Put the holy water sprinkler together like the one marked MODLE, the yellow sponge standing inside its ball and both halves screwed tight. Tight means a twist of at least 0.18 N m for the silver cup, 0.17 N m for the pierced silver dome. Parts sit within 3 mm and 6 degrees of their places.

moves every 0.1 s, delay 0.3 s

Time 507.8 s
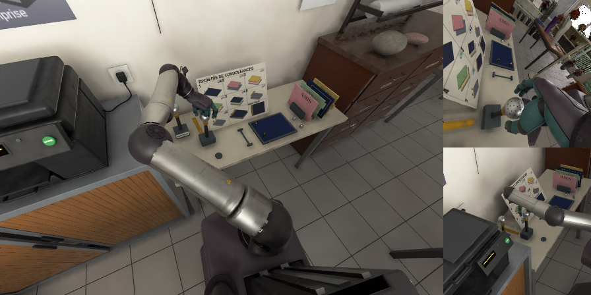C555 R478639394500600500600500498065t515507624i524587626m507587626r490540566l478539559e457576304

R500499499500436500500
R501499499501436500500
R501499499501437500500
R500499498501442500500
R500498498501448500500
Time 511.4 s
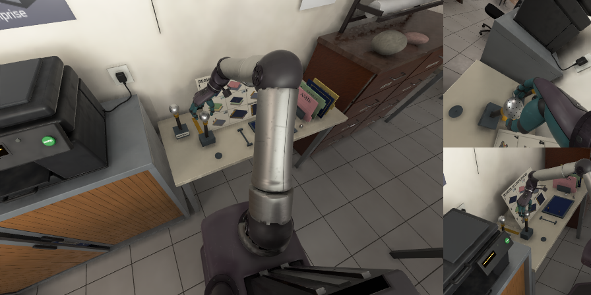C555 R477638393500600500403500474055t515512624i524582626m507582626r490540566l478539559e527548329

Rt500504500i500495500m500494500
Rt500499500i500494500m500499500
Ri500494500
Rt500505500i500498500m500496499
Rt501516498i499496499m499492498r500500498l500500498
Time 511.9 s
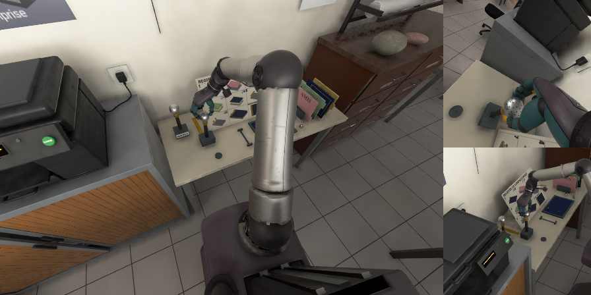C555 R477638393500600500403500474044t515515625i524575626m507574626r490540566l478539559e527548329

Rt502525496i499492498m499489497r500500497l501500497
Rt502525494i499490497m499488496
Rt502525494i499488497m500486496r500500497l501501498
Rr500500497l501501498
Rt501524495l500500498
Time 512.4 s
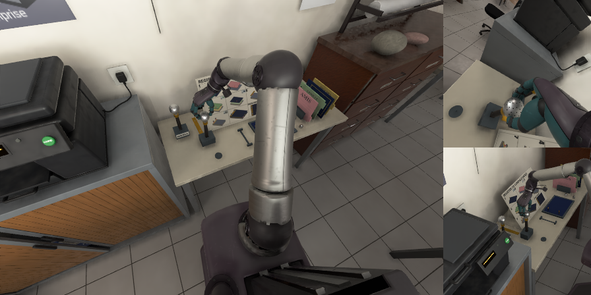C555 R477638393500600500403500474041t515517625i524573626m506573626r490540564l479539557e527548329

Rr500500497l500500498
hold
Rr500501497l500501498
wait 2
Rr499501498l500501499
hold
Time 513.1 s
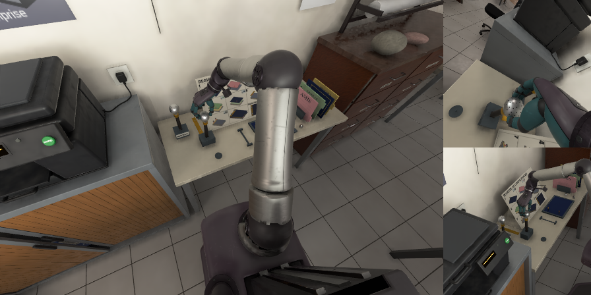C555 R477638393501600500403501474041t515517624i524572625m506573626r491541558l479541552e527548329

hold
Rr500502499l500500499
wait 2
R500499499500509500500
R500499499500517500500
R501498499500524501500
R501498500500526501500
R500498500500526501500
R500498500501526500500
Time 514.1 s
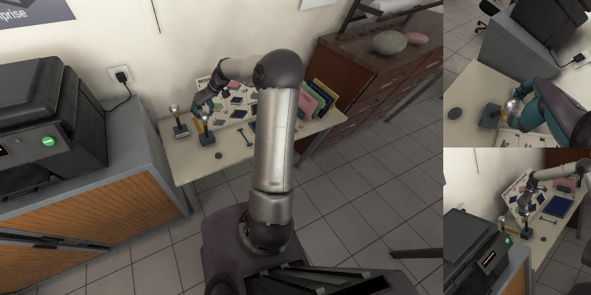C555 R477638393501600500401501486041t514517624i524572625m506573626r490543556l478542551e528545325

R500498500501526500500
R500498499500526500500
R500498499500526500500
R500498500500526500500
R500498500501526500500t506525495
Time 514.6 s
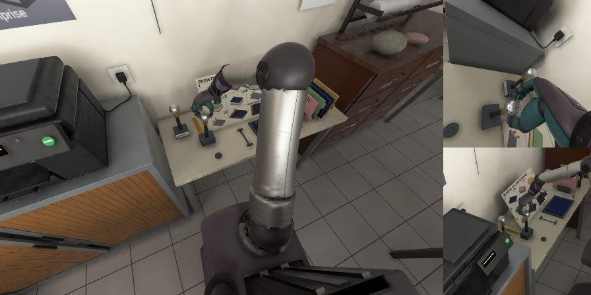C555 R477638394500600500404500526041t514517624i524572625m507573626r490543556l478542551e526539318

R500498500501525500500
R501500499500492500500
hold
hold
hold
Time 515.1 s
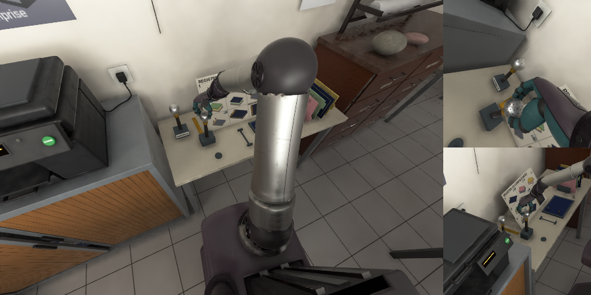C555 R477638394501600500420500560039t512517624i524570625m507573626r490543556l478542551e523536312

hold
R501502498500501500500t501532491i498487497m499484494
R501503498500503500500t501534490
R501503498500504500500t502535489i498485496m500482493
R501503498500504500500
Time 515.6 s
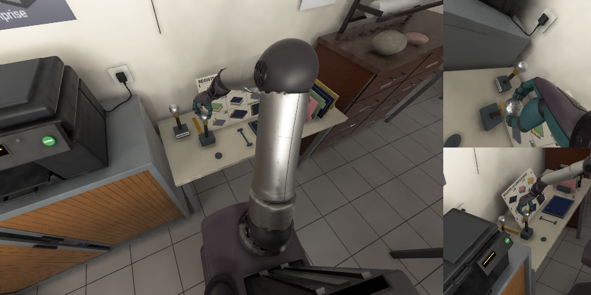C555 R477638394501600500411501546038t517517625i524570625m506572626r490543556l478542551e525537314

R502503498500505500500
R502503498499504500500
R502504498499503500500
hold
hold
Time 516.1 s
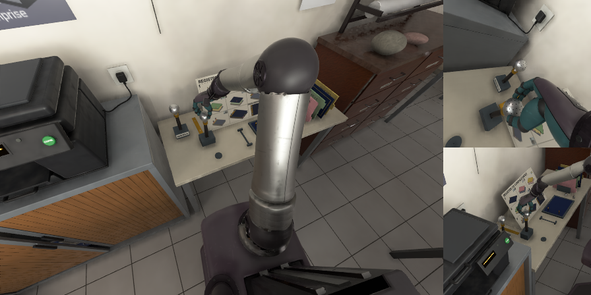C555 R477638394501600500414500552037t516518624i524570625m507572626r490543556l478542551e524536313

R501504498500502500500
R501504499500503500500
R501503498500503500500
R501503498500503500500
R502503498500504500500
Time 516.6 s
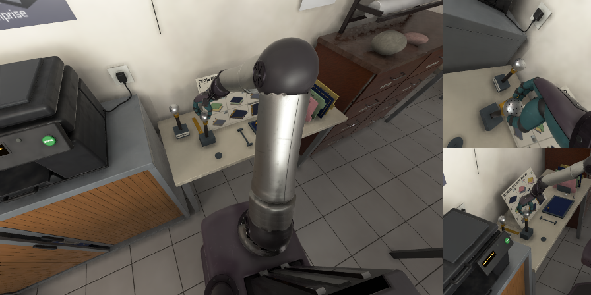C555 R477638394500600500416500554037t515518624i524570625m507572626r490543556l478542551e524536313

R502503499500504500500
hold
hold
hold
R502503499499502499500
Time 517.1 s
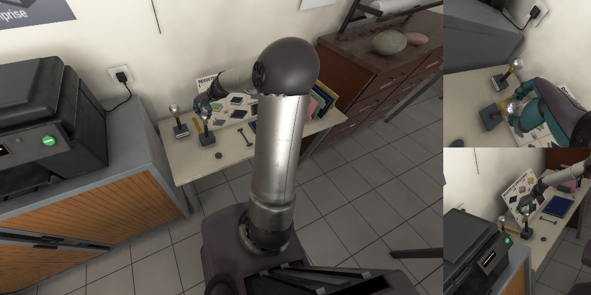C555 R477638394500600500419500558037t513519624i524570625m507572626r490543556l478542551e524535312

Rt507534490m498480493
R502503499500503500500
hold
R502503499500503500500t508534489
hold
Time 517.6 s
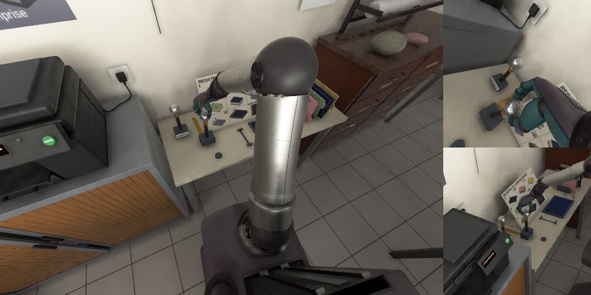C555 R477638394500600500420501560037t513518624i524569625m506572626r490543556l478542551e523535311

hold
hold
R502504499500502500500
Rt509534489
R502504499500503500500
hold
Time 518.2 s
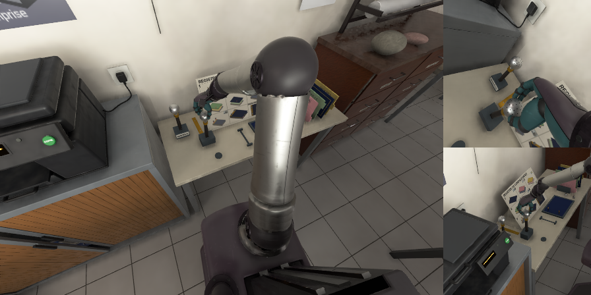C555 R477638394500600500421500562037t513519624i524570625m506572626r490543556l478542551e523535311

hold
R502504499499502499500
hold
hold
R502504499500501500500
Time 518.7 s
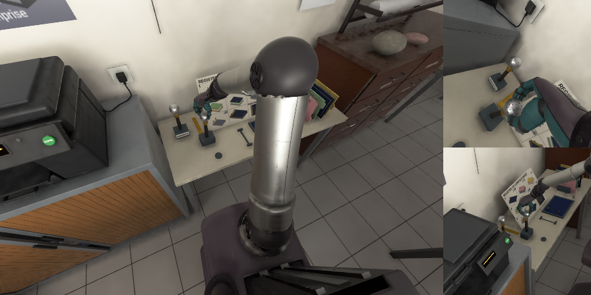C555 R477638394500600500423500563037t514519624i524570625m506572626r490543556l478542551e522535311

hold
hold
R501499500500500500500
hold
hold
R501501499
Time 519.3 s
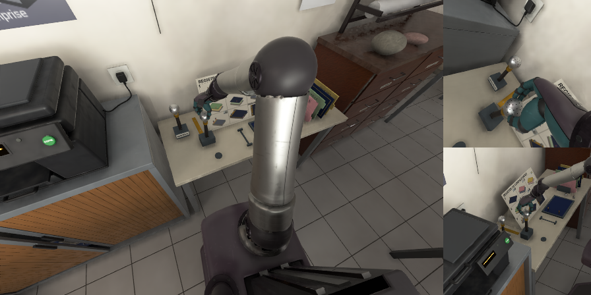C555 R477638394500600500423500564037t514518624i524570625m506572626r490543556l478542551e522535311

hold
R501499499500500500500
hold
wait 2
R501499499500500500500
hold
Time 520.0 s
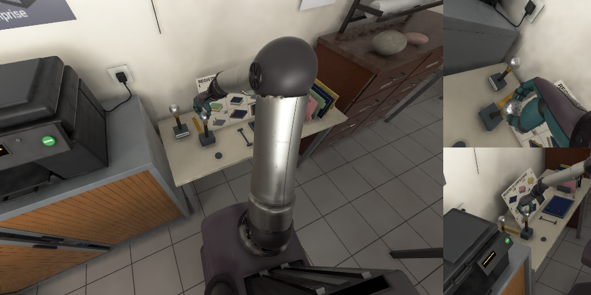C555 R477637394501600500422501563035t517520624i524569625m506571626r490543556l478542551e522535310

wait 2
Rt503527493i498488498m500484494
Rt501512498i499495499m500493498
Rt500499500i500501500m500501500
Rt500497500i500503500m500503500
Rt500496500i500505500m500505500
Rt500488500i500515500m500514500r500498504l500499503
Rt499489500i500514500m500512500
Rt499494500i500509500m500507500r500498507l501498506
Rt499500500r500500504l501499503
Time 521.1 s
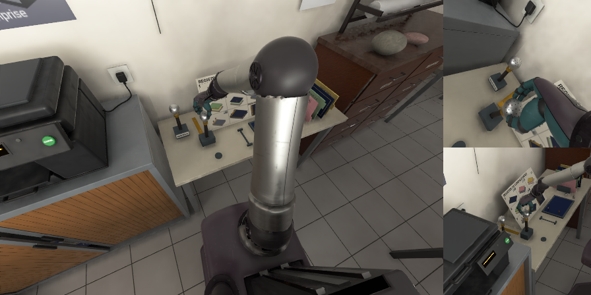C555 R477637394501600500423501563043t517516624i524573625m506575626r490543556l478542551e522535310

Rr500500504
Rr500500502l500500502
Rr500500502
Rr500500502
Rl500500502
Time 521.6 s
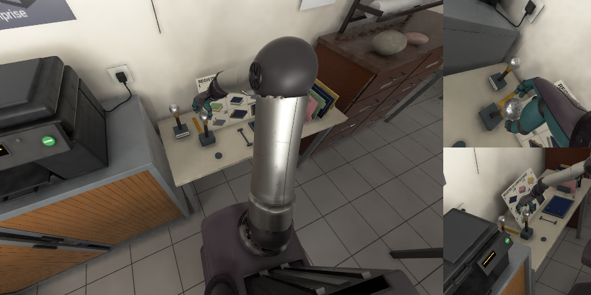C555 R477637394501600500423501563061t515508624i524585625m506585626r490541564l478539557e522535310

Rr500499501
Rl501500501
hold
hold
R501500499500501500500
R502500499500502500500
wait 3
R501498499t500491500i500509500m501509500
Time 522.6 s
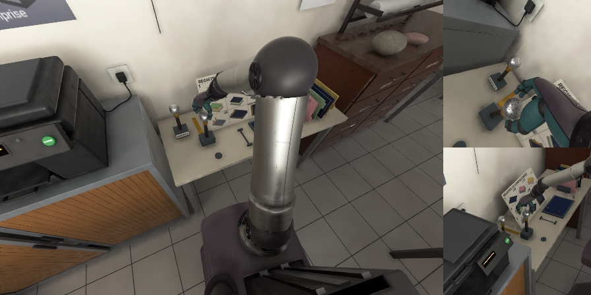C555 R477637394501600500424501565061t515508624i524585625m506585626r490540566l479539559e522535310

R502495498t500483500i500518500m501521500
R502488498t500483499
R502481499t500488498i500509499m500512499
R501472499i500504498
R502466499i500503499
R506465496
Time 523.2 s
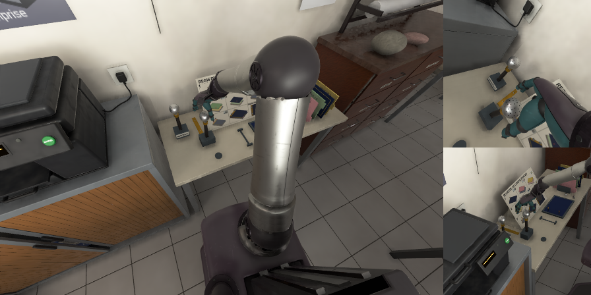C555 R478634393501600499424501565096t515491624i524603625m507605626r490540566l479539559e522534308

R512468494
R519475490
R525481487
R530488485
R532492483
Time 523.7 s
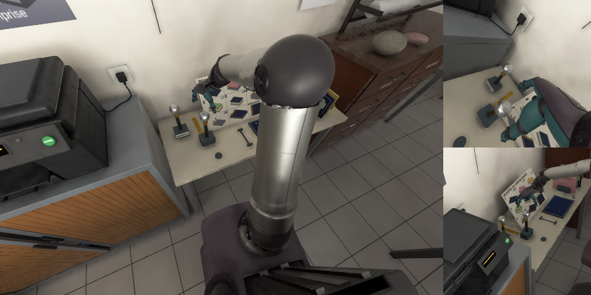C555 R481620392501600500424501565096t515488623i524606624m507606625r490540566l479539559e523530299

R533494483
R533494482
R529494484
R525494486
R519496490
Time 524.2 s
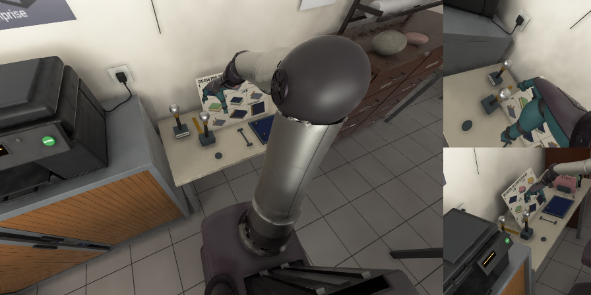C555 R494616385500600500424500565096t515488623i524606624m507606625r490540566l479539559e527527290

R515496493
R509498495
hold
hold
hold
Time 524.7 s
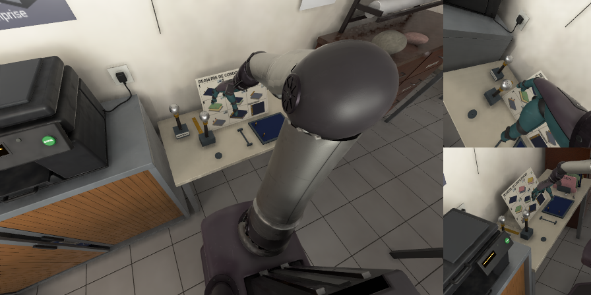C555 R502614381500600500424501565096t515488623i524606624m507606625r490540566l479539559e528526286

hold
hold
hold
hold
hold
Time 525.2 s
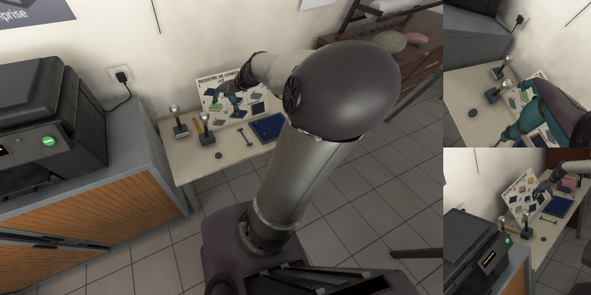C555 R503614381501600499424501565096t515488623i524606624m507606625r490540566l479539559e528526286

hold
hold
hold
hold
hold
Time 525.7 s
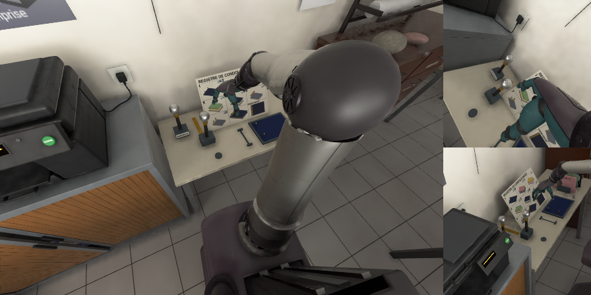C555 R503614381501600499424501565096t515488623i524606624m507606625r490540566l479539559e528526286

done
